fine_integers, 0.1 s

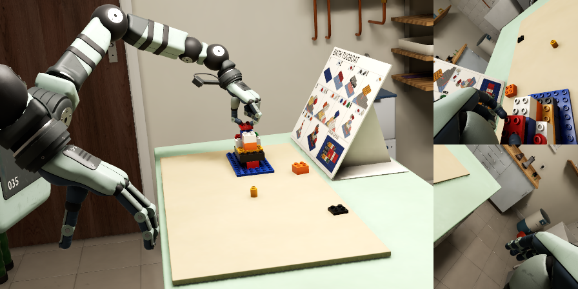R 463 -371 213, 0 0 -100, 98 21 0, 81, tips 13 -10 103, 18 89 104, 3 89 105, -11 90 102. L 463 523 116, 0 -5 -100, -90 44 -2, 17, tips 14 -19 91, 14 -58 92, 5 -38 53, -8 -37 48. Base. Camera 748 -957 490, -23 94 -27, 97 22 -8
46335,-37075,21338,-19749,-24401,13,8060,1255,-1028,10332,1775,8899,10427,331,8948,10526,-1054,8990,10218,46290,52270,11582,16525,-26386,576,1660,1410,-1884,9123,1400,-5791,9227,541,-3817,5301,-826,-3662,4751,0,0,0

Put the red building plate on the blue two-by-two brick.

46344,-37037,21352,-19743,-24395,-4,8060,1252,-1025,10333,1776,8897,10428,329,8946,10527,-1056,8988,10219,46359,52210,11195,16497,-26340,630,157,1491,-3074,8631,1601,-4606,8708,543,-3820,5292,-824,-3665,4744,-1,2,-1
